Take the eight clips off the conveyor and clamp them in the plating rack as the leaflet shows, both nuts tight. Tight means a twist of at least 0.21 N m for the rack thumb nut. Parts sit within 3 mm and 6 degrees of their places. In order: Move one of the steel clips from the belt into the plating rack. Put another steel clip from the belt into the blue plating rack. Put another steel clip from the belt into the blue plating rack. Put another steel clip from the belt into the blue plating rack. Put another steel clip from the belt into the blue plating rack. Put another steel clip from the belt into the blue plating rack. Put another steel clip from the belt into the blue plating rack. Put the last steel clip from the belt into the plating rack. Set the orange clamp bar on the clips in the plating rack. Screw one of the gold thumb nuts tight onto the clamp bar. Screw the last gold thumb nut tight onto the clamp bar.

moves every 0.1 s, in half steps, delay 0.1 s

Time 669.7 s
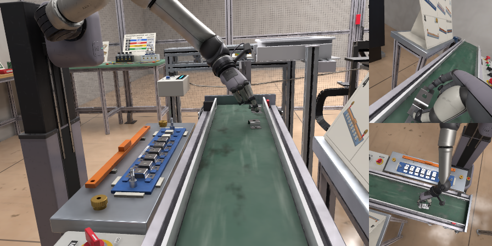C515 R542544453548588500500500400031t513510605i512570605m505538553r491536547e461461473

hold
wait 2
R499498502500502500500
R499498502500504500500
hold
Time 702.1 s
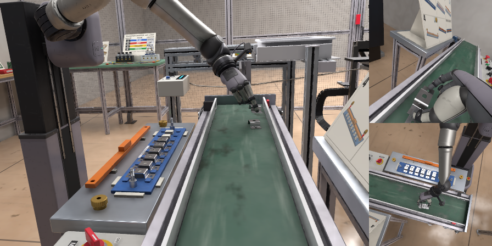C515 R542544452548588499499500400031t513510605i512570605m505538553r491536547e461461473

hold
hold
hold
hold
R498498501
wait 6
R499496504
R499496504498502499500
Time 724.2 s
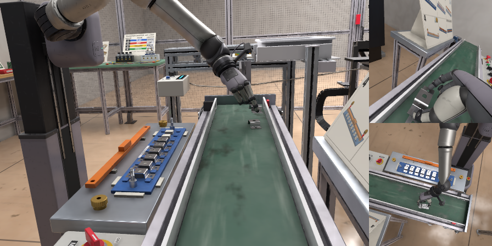C515 R542544452548588500499500400031t513510605i512570605m505538553r491536547e461461473

R499496502500500500500
hold
R498498501
hold
R498498501500498500500
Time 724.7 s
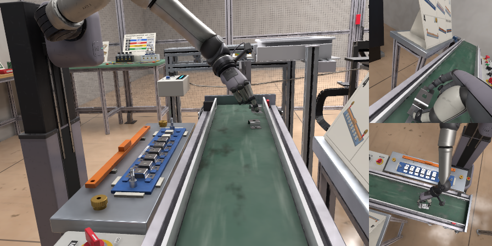C515 R542544453548588499499500400031t513510605i512570605m505538553r491536547e461461473

hold
hold
hold
hold
hold
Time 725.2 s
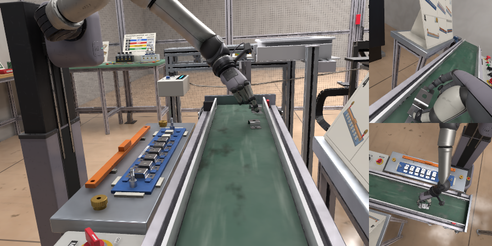C515 R542544452548588500499500400031t513510605i512570605m505538553r491536547e461461472

hold
hold
R497498505
R497498505500502500500
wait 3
R501496502
R500496500498498501500
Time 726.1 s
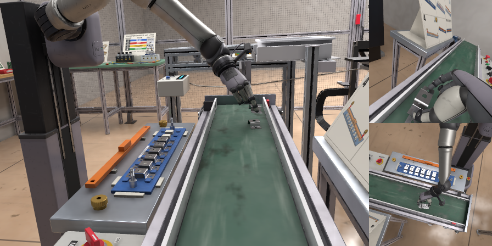C515 R542544453548588500499500400031t513510605i512570605m505538553r491536547e461461473

hold
hold
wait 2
R497498503499502498500
hold
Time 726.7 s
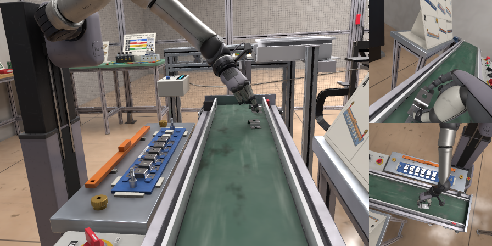C515 R542544452548588499499500400031t513510605i512570605m505538553r491536547e461461473

hold
hold
hold
R499498504502502499500
hold
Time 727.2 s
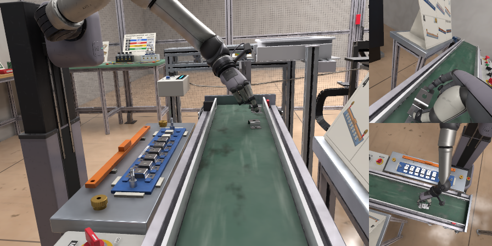C515 R542544452548588499499499400031t513510605i512570605m505538553r491536547e461461473

hold
hold
R498496501498498501500
hold
hold
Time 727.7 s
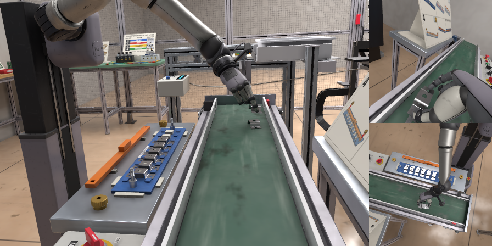C515 R542544453548588499498500400031t513510605i512570605m505538553r491536547e461462473

R499498502500498500500
hold
hold
hold
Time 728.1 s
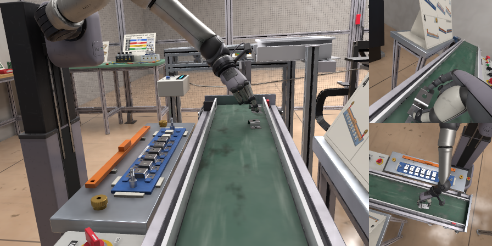C515 R542544452548588500499500400031t513510605i512570605m505538553r491536547e461461473

R499496502
hold
hold
R499496502500502500500
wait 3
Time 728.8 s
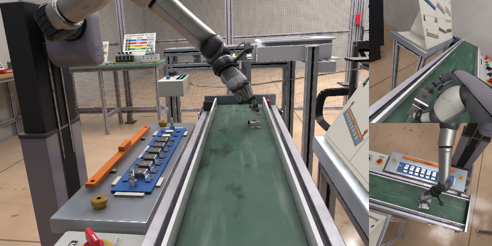C515 R542544452548588499499500400031t513510605i512570605m505538553r491536547e461461473

R497498503
hold
hold
R499498502
hold
hold
R499498502
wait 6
R499498504498498501500
hold
hold
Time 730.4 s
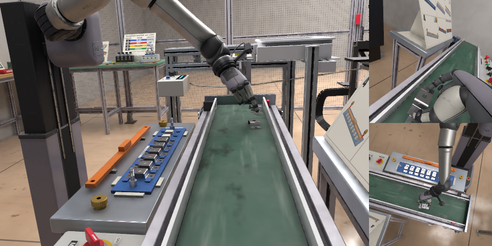C515 R542544452548588499499500400031t513510605i512570605m505538553r491536547e461461473

hold
hold
R496496501502500499500
Re499494502
hold
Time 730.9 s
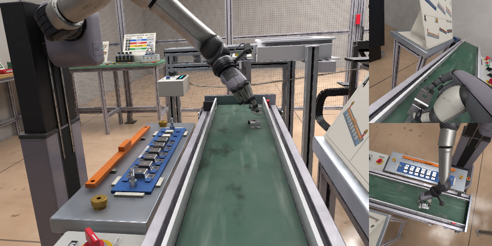C515 R542544453548588500499500400031t513510605i512570605m505538553r491536547e461461473

R499498502
hold
hold
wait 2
R501496502
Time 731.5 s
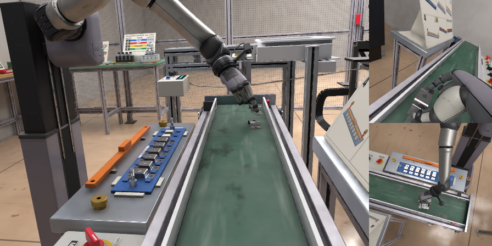C515 R542544452548588500499500400031t513510605i512570605m505538553r491536547e461461473

hold
hold
hold
R499498502498500499500
R499498502498502499500
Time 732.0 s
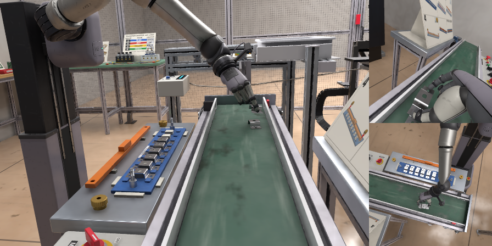C515 R542544452548588500499500400031t513510605i512570605m505538553r491536547e461461473

hold
hold
hold
R497496503500498500500
hold
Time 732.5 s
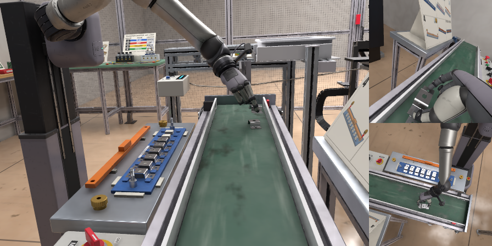C515 R542544452548588499499499400031t513510605i512570605m505538553r491536547e461461474

R497496503500498500500
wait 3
R499498502
R499498502502502499500
hold
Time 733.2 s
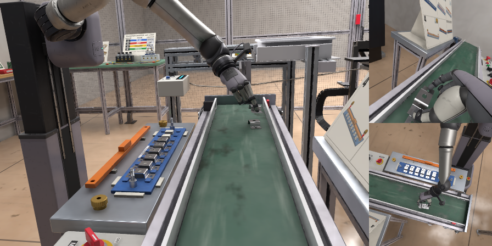C515 R542544452548588499500499400031t513510605i512570605m505538553r491536547e461461473

R499498502500500500500
hold
hold
hold
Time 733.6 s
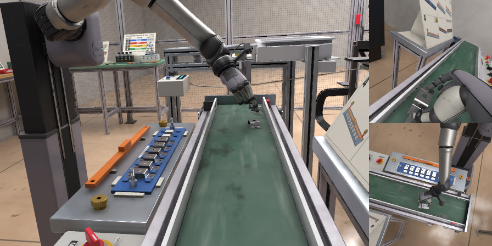C515 R542544452548588500499500400031t513510605i512570605m505538553r491536547e461461473

R499498504500502500500
hold
hold
hold
R498496501
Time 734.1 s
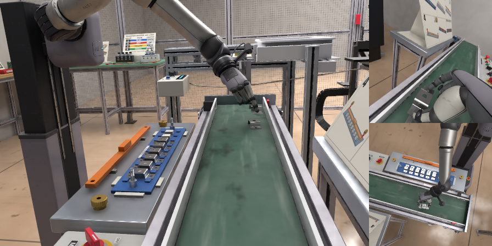C515 R542544453548588499499500400031t513510605i512570605m505538553r491536547e461461474

hold
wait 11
R499496502498500501500
hold
hold
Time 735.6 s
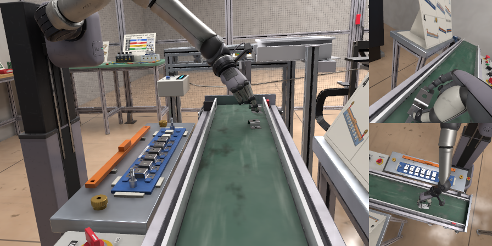C515 R542544452548588499499500400031t513510605i512570605m505538553r491536547e461461474

hold
R499498502499500498500
hold
hold
hold
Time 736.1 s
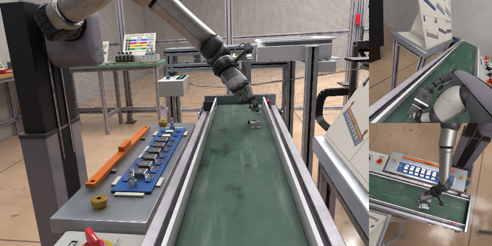C515 R542544452548588499499499400031t513510605i512570605m505538553r491536547e461461474

R497498503500498500500
hold
R496498501500498500500
hold
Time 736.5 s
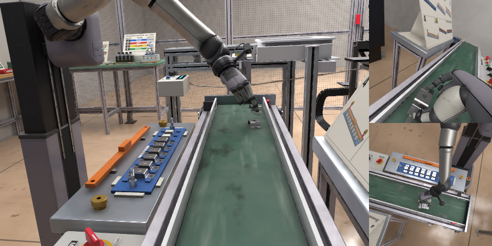C515 R542544452548588499499499400031t513510605i512570605m505538553r491536547e461461474

hold
hold
R499498504500502500500
hold
R501498504
